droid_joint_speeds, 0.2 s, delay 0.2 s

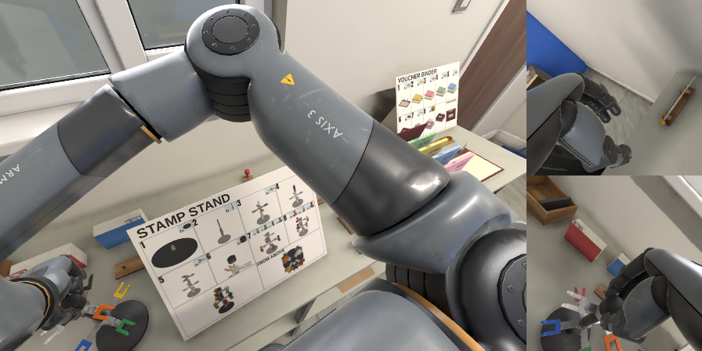R joints 113 14 -89 97 -109 75 -76, 377 197 201, 0 1 -100, 99 15 0, 19, tips 16 27 123, 25 62 125, 6 64 124, -14 43 56. L joints 109 102 -117 100 -81 114 -14, 378 445 262, 0 0 -100, 91 -42 0, 42, tips 16 -18 123, 26 -76 124, 6 -76 124, -13 -40 67. Torso joints 619. Base. Camera 120 -40 626, 61 -35 -72, -49 -87 0

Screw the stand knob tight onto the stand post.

[0.01, 0.00, 0.01, 0.00, 0.01, 0.00, -0.01, 0.95, 0.000, 0.000, 0.000, 0.000, 0.000, 0.000, 0.000, 0.000, 0.000, 0.000, 0.000, 0.000, 0.00, 0.00, 0.00, 0.00, 0.00, 0.00, 0.00, 0.57, 0.000, 0.000, 0.000, 0.000, 0.000, 0.000, 0.000, 0.000, 0.000, 0.000, 0.000, 0.000, 0.000, 0.000, 0.000, 0.00]
